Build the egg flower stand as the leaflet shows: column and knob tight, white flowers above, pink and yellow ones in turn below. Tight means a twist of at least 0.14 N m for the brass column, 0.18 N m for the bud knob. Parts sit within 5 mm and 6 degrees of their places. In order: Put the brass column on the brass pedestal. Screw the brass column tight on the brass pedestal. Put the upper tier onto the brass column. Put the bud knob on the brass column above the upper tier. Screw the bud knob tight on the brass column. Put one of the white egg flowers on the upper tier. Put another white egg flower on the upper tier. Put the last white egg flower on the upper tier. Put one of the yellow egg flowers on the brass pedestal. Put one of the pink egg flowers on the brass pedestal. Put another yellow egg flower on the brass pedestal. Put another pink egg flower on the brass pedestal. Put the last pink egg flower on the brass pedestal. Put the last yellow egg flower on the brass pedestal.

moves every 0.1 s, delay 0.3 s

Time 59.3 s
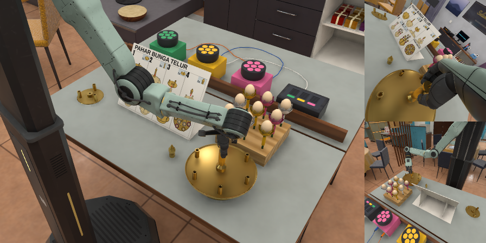C541 R535723467500600504505496600026t519533649i530580650m509577650r486549579e462665478

Ri500496500
Ri500495500m500501499
Rt501504499i500499499m500497499
Rt501506499i500499499m500496499r500500497
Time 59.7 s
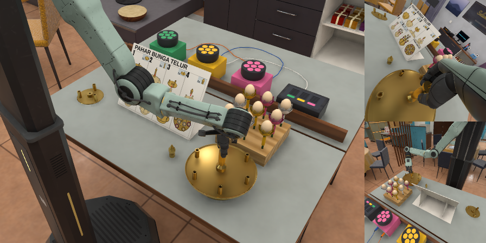C541 R535722468501600504505496600021t519534649i530575650m508573650r486549579e463665478

Rt501505499
R500500500500504500500r500500496
R500499500500510500500t500505499i500497499m500497499r500500497
R499499500500518500500r500500497
R499499500500524500500r500500497
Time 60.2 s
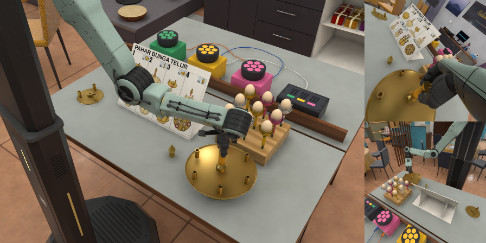C541 R535723467500600504506496600019t520535648i531574650m508572650r486549577e462665478

R499499499500527500500m500497499r500501497
R499500500500528500500t502506499m500496499r500501497
R499500500500528499500i499497499r500501497
R499500500500528499500t502507498m500496498r500501497
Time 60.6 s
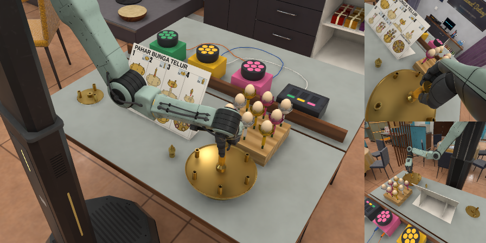C541 R534722467501600504535496594018t518535648i531574649m508572650r486549573e456669481

R499500500499528500500
R499499500499528500500m500496498r500501498
R500499501500528500500t502506499
R500499501500528499500
